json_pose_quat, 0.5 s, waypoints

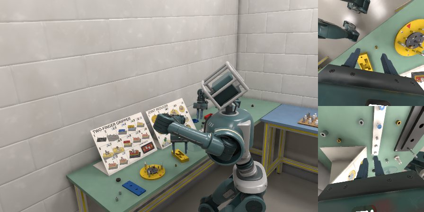R 249 -621 114, 8 32 -94, -96 29 1, 18. L 313 -35 112, 1 0 -100, 98 19 1, 62. Base. Camera 63 1309 861, 25 -92 -31, -97 -24 -6
{"right": {"position": [0.249, -0.621, 0.114], "rotation": [0.132, -0.588, 0.791, 0.107], "gripper": 0.018}, "left": {"position": [0.313, -0.035, 0.112], "rotation": [0.002, 0.635, 0.772, 0.004], "gripper": 0.062}, "base": [0.000, 0.000, 0.000]}

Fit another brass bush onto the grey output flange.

{"right": {"position": [0.334, -0.685, 0.094], "rotation": [0.141, -0.523, 0.836, 0.095]}, "left": {"position": [0.339, -0.041, 0.088]}}
